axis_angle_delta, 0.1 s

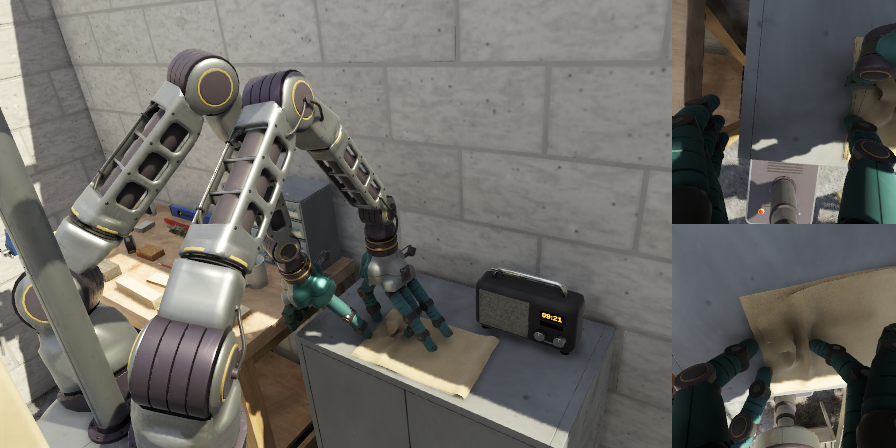R 699 -81 35, 0 -3 -100, -14 -99 3, 87, tips 0 -59 232, 37 160 211, 0 56 234, -37 164 206. L 621 86 23, 35 0 -94, 11 -99 4, 202, tips 0 119 232, 37 -117 235, 0 -117 235, -37 -117 235. Camera -234 -768 935, 66 60 -44, 61 -78 -13

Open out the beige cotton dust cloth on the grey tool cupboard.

right position: 0.1 -0.2 0.0; rotation: 0.91 -0.41 0.03 0.5; gripper: 8.7; thumb: 0.0 -0.1 0.0; index: 0.0 0.6 -0.6; middle: 0.0 0.0 0.0; ring: 0.0 0.0 0.0
left position: 0.0 0.0 0.0; rotation: 0.97 0.09 0.22 0.1; thumb: 0.0 0.0 0.1; index: 0.0 0.0 0.0; middle: 0.0 0.0 0.0; ring: 0.0 0.0 0.0
